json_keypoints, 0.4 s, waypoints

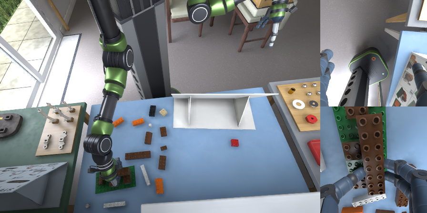R 362 -509 65, -4 2 -100, -88 47 4, 25, tips 0 -20 144, 12 22 146, -12 22 146. L 327 442 262, 0 0 -100, 82 -58 0, 126, tips 0 75 145, 12 -74 147, -12 -74 147. Base. Camera 634 -374 863, -46 24 -86, 60 79 -10
{"right": {"points": [366.6, -510.8, 184.9, 382.4, -519.5, 64.1, 342.3, -498.1, 65.9], "thumb": [0.0, -20.1, 143.7], "index": [11.5, 22.4, 146.2], "middle": [-11.5, 22.3, 146.1]}, "left": {"points": [327.4, 441.9, 382.0, 387.1, 399.6, 262.1, 267.8, 483.8, 261.9], "thumb": [0.0, 75.2, 145.4], "index": [11.5, -74.1, 146.5], "middle": [-11.5, -74.1, 146.5]}, "base": [0.0, 0.0, 0.000]}

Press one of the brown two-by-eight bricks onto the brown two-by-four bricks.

{"right": {"points": [364.4, -510.1, 213.3, 383.6, -520.5, 92.3, 336.7, -495.4, 94.4], "thumb": [0.0, -25.0, 143.4], "index": [11.5, 25.8, 146.6], "middle": [-11.5, 25.8, 146.4]}, "left": {"points": [327.8, 441.4, 381.8, 387.5, 399.1, 261.9, 268.1, 483.3, 261.7]}}
